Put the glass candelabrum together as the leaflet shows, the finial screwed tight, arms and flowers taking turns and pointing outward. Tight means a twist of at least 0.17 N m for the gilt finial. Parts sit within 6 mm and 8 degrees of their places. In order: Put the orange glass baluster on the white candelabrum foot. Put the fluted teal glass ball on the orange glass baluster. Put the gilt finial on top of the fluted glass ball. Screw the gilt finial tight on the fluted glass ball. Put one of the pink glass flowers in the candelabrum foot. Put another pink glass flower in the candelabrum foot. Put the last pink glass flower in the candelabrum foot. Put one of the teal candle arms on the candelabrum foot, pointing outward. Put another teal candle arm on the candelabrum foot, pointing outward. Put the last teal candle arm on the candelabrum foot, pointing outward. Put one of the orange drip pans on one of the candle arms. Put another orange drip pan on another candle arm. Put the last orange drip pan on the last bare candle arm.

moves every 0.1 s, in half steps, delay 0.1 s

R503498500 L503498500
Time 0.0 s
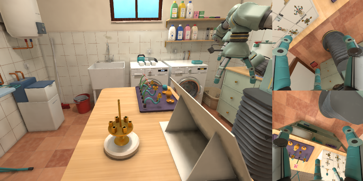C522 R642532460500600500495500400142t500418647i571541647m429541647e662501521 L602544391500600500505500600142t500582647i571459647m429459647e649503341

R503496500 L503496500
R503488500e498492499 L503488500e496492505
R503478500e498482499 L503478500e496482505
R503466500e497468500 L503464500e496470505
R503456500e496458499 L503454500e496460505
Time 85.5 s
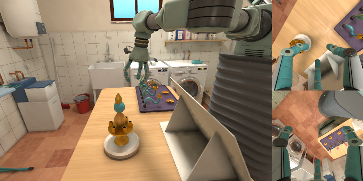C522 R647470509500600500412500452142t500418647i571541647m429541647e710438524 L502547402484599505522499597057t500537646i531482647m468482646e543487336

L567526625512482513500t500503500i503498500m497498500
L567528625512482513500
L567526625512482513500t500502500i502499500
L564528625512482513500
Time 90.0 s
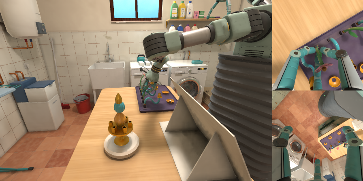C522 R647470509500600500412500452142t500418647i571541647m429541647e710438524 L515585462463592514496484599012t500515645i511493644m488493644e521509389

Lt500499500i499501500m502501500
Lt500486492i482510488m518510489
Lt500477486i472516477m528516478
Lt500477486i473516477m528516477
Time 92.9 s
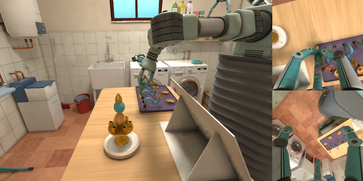C522 R647470509500600500412500452142t500418647i571541647m429541647e710438524 L507562432465593502463484591003t500510644i507496644m492495644e527494361

L467464375498458499500e543476421
L465464374497458500500e548480422
L467466375499458502500
L468470373497458503500
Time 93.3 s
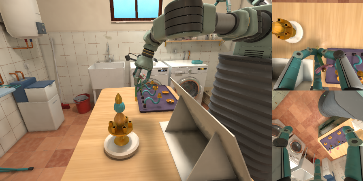C522 R647470509500600500412500452142t500418647i571541647m429541647e710438524 L500557411467594492442486580003t500510644i507496644m492495644e535489347

L467472375497460503500
L469474385497462503500
L471478395497466503500
L477486415497472503500t500478485i476515480m526518477e527496471
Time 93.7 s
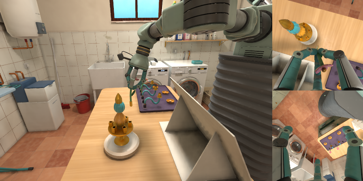C522 R647470509500600500412500452142t500418647i571541647m429541647e710438524 L494552390468593484425486564003t500510644i507496644m492495644e543486336

L483494433497480503500
L489502454497486503500
L495508469
L499510483499496502500
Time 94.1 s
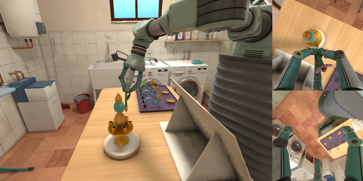C522 R647470509500600500412500452142t500418647i571541647m429541647e710438524 L491551377470593478417485553002t500510644i507496644m492495644e547485332

L501508493499498502500
L503504497
hold
hold
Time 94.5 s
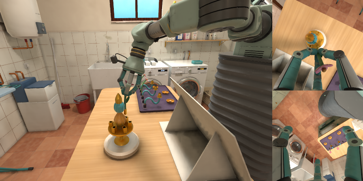C522 R647470509500600500412500452142t500418647i571541647m429541647e710438524 L490553375469592477416485552002t500510644i507496644m492495644e548485331

hold
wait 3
L503504500498500499500
L503512500
L503516500498502499500
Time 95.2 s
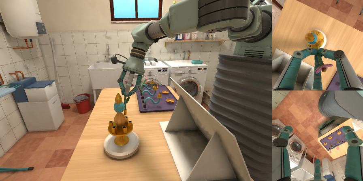C522 R647470509500600500412500452142t500418647i571541647m429541647e710438524 L490554375470592476416486552002t500510644i507496644m492495644e547485332

L503514500
L504512498
L504510498
L504508498
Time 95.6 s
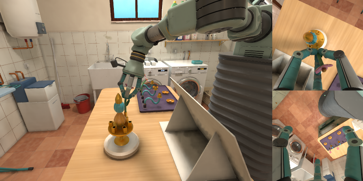C522 R647470509500600500412500452142t500418647i571541647m429541647e710438524 L490557375470592476416486553002t500510644i507496644m492495644e547486332

L503508500
hold
Lt500477484i477515481m526518476
hold
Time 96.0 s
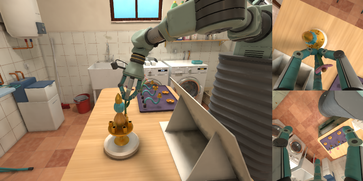C522 R647470509500600500412500452142t500418647i571541647m429541647e710438524 L490559375470592476416486553002t500510644i507496644m492495644e546486333

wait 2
L504504498
L504512498
L503518500
L503516500
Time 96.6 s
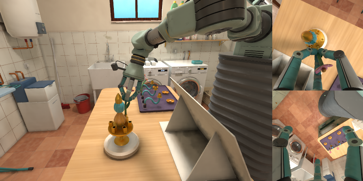C522 R647470509500600500412500452142t500418647i571541647m429541647e710438524 L490560375470592476416486553002t500510644i507496644m492495644e546486333

L503510500
hold
hold
hold
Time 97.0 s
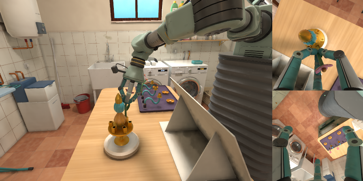C522 R647470509500600500412500452142t500418647i571541647m429541647e710438524 L490563375470592476416486553002t500510644i507496644m492495644e546487333

Lt500482489i482512487m520515483
Lt500494497i493504497m508506496
Lt500501500i501500500m499500500
Lt500502500i501499500m498499500
Lt500502499i502498499m498498499
Lt500503500i503498500m497498500
Lt500502500
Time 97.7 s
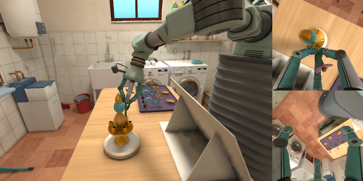C522 R647470509500600500412500452142t500418647i571541647m429541647e710438524 L490562375470592476416486553009t500514645i509494644m490494644e546487333

Li503499500
Lt500504501i505497501m496498501
L509488505t500511501i510494501m490494501
L513478509t500506501i506496502m494497501
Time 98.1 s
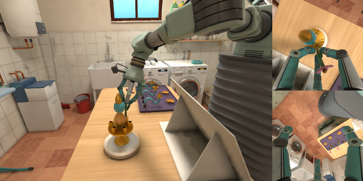C522 R647470509500600500412500452142t500418647i571541647m429541647e710438524 L490563375470592476416486553018t500518645i514492645m486492645e546487333

L517468514t500511501i511494502m489494502
L520460517t500505501i506497501m495497501
L523452519t500512500i511494500m489494500e499498502
L526442522t500513500i512493500m488493500
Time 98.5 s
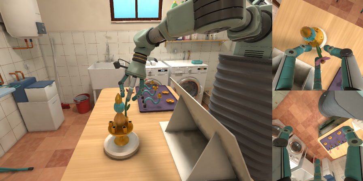C522 R647470509500600500412500452142t500418647i571541647m429541647e710438524 L492558378470592476416486553041t500529647i524486647m476486647e546486333

L528434526
L531432531502496501500
L532444548506492502500
L533462570512486505500
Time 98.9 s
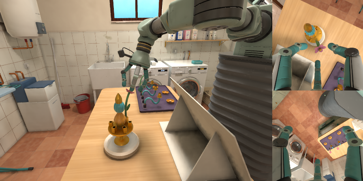C522 R647470509500600500412500452142t500418647i571541647m429541647e710438524 L497547382470592477416485552065t500541647i535480647m465480647e546484333

L535482595516478506500
L538496613520472507500
L539506625523468509500
L539510627525466511500
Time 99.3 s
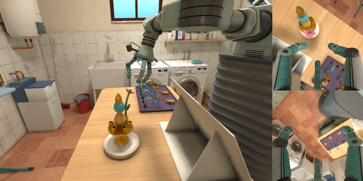C522 R647470509500600500412500452142t500418647i571541647m429541647e710438524 L502545398469593482411478539066t500541647i535480647m465480647e540486340

L540514629526466509500
L540514629528466508500
L539516627526466506500
L538518629526466506500
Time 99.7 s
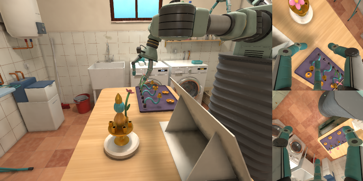C522 R647470509500600500412500452142t500418647i571541647m429541647e710438524 L508548420467594489406469516066t500541647i535480647m465480647e530491354

L536520628527466505500
L538520629527466505500e464526616
L538520629527466505500e471528614
L536520628527466505500
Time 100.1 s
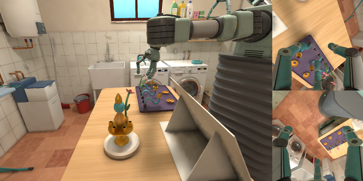C522 R647470509500600500412500452142t500418647i571541647m429541647e710438524 L514551442466594497406466493066t500541647i535480647m465480647e523496372

L536520628529466503500
L536522628530466502500
L536524628528466500500e500530618
L533526625528466500500e504514613
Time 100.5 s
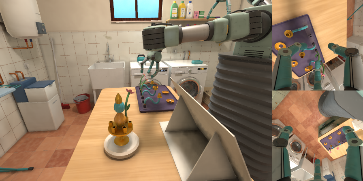C522 R647470509500600500412500452142t500418647i571541647m429541647e710438523 L519555464464593505411467469066t500541647i535479647m465480647e520501392

L530526617526470501500e507502606
L526524603523472501500e511500596
L520522582518478500500e510498574
L515522563516484500500e511500559
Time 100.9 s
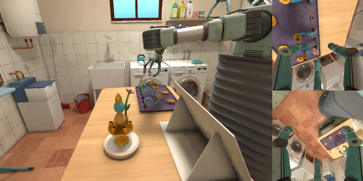C522 R647470509500600500412500452142t500418647i571541647m429541647e710438524 L524560484463592511418473449066t500541647i535479647m465480647e521503410

L506520542511490499500e507500538
L502518525e505502522
L498512512503496500500
L498508506
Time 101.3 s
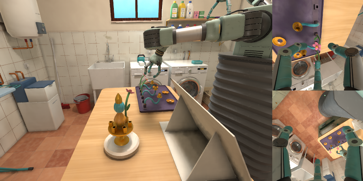C522 R647470509500600500412500452142t500418647i571541647m429541647e710438523 L525564491462592514422476443066t500541647i535479647m465480647e522502417

L500504503
hold
hold
hold
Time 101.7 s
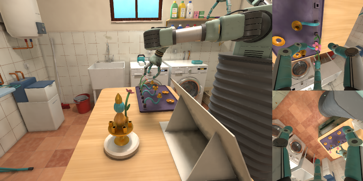C522 R647470509500600500412500452142t500418647i571541647m429541647e710438523 L524565492462591514422476442066t500541647i535479647m465480647e523503418

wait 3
L496510499503502500500
L487526500
L477546502
L472558508
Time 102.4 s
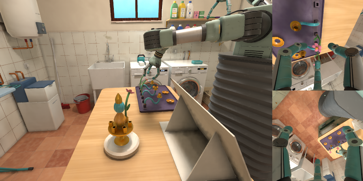C522 R647470509500600500412500452142t500418647i571541647m429541647e710438523 L523568492462591515422477442066t500541647i535479647m465480647e523504417

L471562509t500494499i492504499m508504499
L472558508t500497500i497502500m503502500
L474548506t500495500i496502500m504502500
L476540503t500492500i494504500m506504500
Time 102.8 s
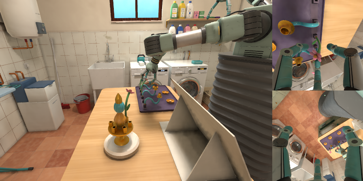C522 R647470509500600500412500452142t500418647i571541647m429541647e710438523 L518579494463592515421477442057t500537646i531482646m469482646e524510418

L477530502t500498500i497502500m503502500
L482524500t500491497i487507496m513507496
L487514500t500494500i495503500m505503500
L494508500t500490501i492505501m508505501
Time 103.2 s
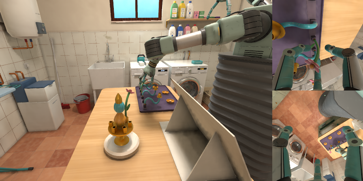C522 R647470509500600500412500452142t500418647i571541647m429541647e710438523 L513584494462591515421477442039t500529645i523487645m477487645e524514418

Lt500492502i494504502m506504502
Lt500489501i491505501m509505501
L503496500t500495499i495503498m505503498
Lt500488494i485508492m515508492
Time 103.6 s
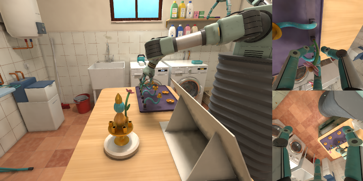C522 R647470509500600500412500452142t500418647i571541647m429541647e710438523 L513585495462591515422477442019t500517647i515491647m485491647e525514418

Lt500495500i496502500m504502500
Lt500499502i500500503m500500503
Lt500499499i497502498m503502498
Lt500486491i481511487m519511487
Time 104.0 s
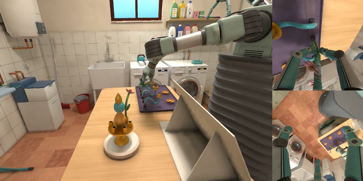C522 R647470509500600500412500452142t500418647i571541647m429541647e710438523 L513585495462591515422477442009t500513646i511494646m489494646e525514418

Lt500475484i470517475m530517475
L503492500
L504482498
L504472498i472517477
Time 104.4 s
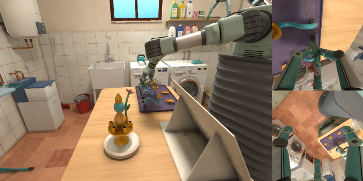C522 R647470509500600500412500452142t500418647i571541647m429541647e710438523 L513585495462591515422477442003t500509644i508495644m492495644e525514418

L504464498
L504462498i472517476
L503464500
L503470500
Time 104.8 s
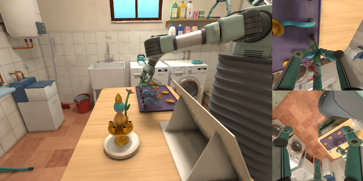C522 R647470509500600500412500452142t500418647i571541647m429541647e710438523 L513580495462591515421477442003t500509644i508495644m492495644e524512417

L503480500
hold
hold
hold
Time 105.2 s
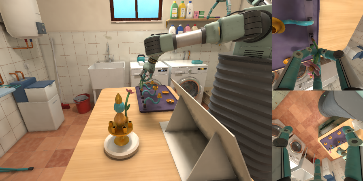C522 R647470509500600500412500452142t500418647i571541647m429541647e710438523 L513577495462591515421477442003t500509644i508495644m493495644e524510417

L501482490500502500500
L498468480499504502500
L495452454499510502500
L493446428497516500500
L492444399496520502500
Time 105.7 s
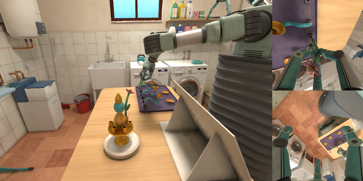C522 R647470509500600500412500452142t500418647i571541647m429541647e710438523 L512574492462591516420477444003t500509644i508495644m493495644e522508414

L493446381496524502500
L496454371494526500500e495456370
L499460365496526499500e506460363
L502466365494526498500
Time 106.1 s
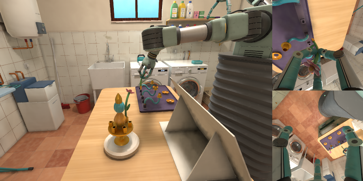C522 R647470509500600500412500452142t500418647i571541647m429541647e710438523 L511565474464591519414475456003t500509644i508495644m493495644e520501394

L506470363494526498500
L507470365494526498500
L506472363494528498500
L507474362494528498500
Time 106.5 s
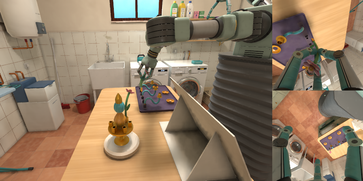C522 R647470509500600500412500452142t500418647i571541647m429541647e710438523 L511560451468592521408475470003t500509644i508495644m493495644e524496369

L507476362494528498500
L507476362496526499500
L506478363496526499500
L503478364497528497500e597472388
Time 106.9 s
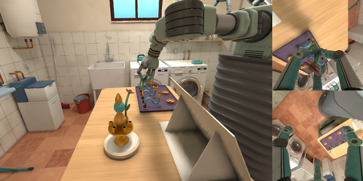C522 R647470509500600500412500452142t500418647i571541647m429541647e710438523 L512556428472593523404475486003t500510644i508495644m493495644e536490345

L503478364497528497500e604472396
L501478362497528497500e606476406
L497480361498528499500
L494484361498528499500
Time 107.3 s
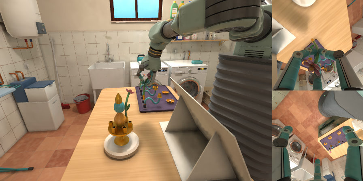C522 R647470509500600500412500452142t500418647i571541647m429541647e710438524 L512553405477594525403476502003t500510644i508495644m493495644e553485327

L490488360497528497500
L483492362497528497500e572484461
L476496364498530499500
L464498370501530498500
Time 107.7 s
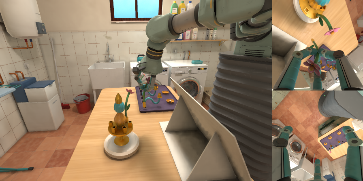C522 R647470509500600500412500452142t500418647i571541647m429541647e710438524 L510551382483595528404477518003t500510644i508495644m493495644e568480317

L450498376501532498500t500478486i472518475m526517477
L437496394502530501500
L431494418505528504500e463516516
L436496443506522505500
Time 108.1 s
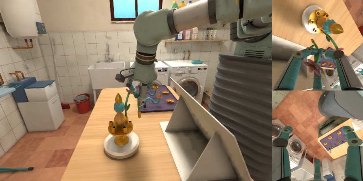C522 R647470509500600500412500452142t500418647i571541647m429541647e710438524 L502552361489594531408478534002t500510644i508495644m493496644e571480315

L444498463506518505500
L461502478
L475506486502508504500
L488508492
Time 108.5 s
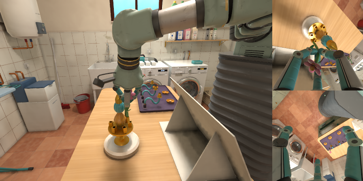C522 R647470509500600500412500452142t500418647i571541647m429541647e710438524 L492552354491593536413475543002t500510645i508495644m493496644e565483318

L494506495
L498502499
hold
L503498500500500500500
